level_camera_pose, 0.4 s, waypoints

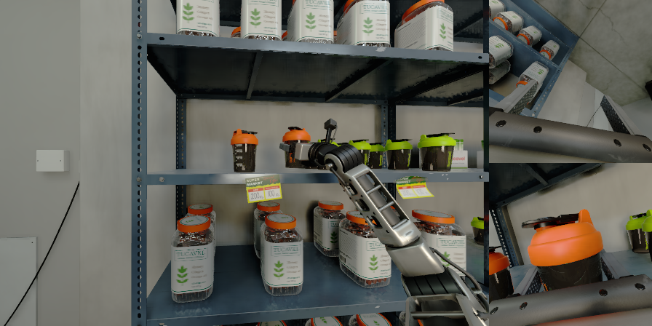R 177 -60 585, -28 -24 93, 96 0 29, 81. L -268 -34 87, -4 91 42, -89 15 -43, 110. Camera 1320, 0 0 100, 100 0 0
R544485396472476593596500529081 L433491272496591542411515457110

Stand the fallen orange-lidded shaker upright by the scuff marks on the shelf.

R544488396471476593596500529070 L433491272496591542411516457110
